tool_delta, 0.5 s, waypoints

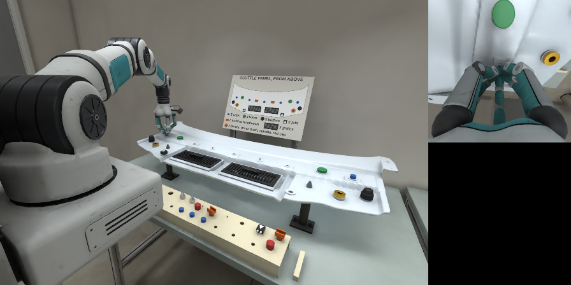R -248 301 1038, 2 100 1, -99 2 -16, 3, tips 0 -8 143, 11 -3 145, 6 8 144, -6 8 145, -10 -3 145. Base. Camera 485, 0 33 95, 100 -1 0

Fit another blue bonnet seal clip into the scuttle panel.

R500500499500500500525t500486504i512497502m509509503r495510502l488498502 B500500500
